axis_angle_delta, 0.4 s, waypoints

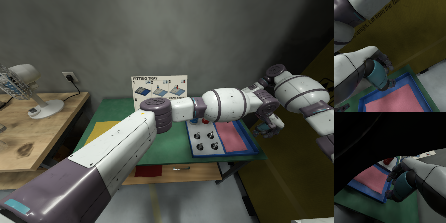R 709 -540 152, 2 0 -100, 2 100 0, 30, tips 21 33 153, 34 83 155, 9 83 154. L 476 -536 150, 0 -1 -100, 1 100 -1, 30, tips 21 -33 153, 33 -83 154, 9 -84 154. Base. Head -3 46. Camera 162 -5 680, 70 -3 -72, -5 -100 0

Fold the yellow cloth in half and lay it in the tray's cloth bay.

right position: 0.0 6.7 5.3; rotation: 0.05 1.00 0.00 0.5; gripper: 3.0; thumb: 0.0 -0.1 0.0; index: 0.0 0.0 0.0; middle: 0.0 0.0 0.0
left position: 0.0 6.8 5.2; rotation: 0.00 1.00 -0.07 0.3; gripper: 3.1; index: 0.0 -0.1 0.0; middle: 0.0 -0.1 0.0
base: 0.0 0.0 0.0
head: -0.1 0.0
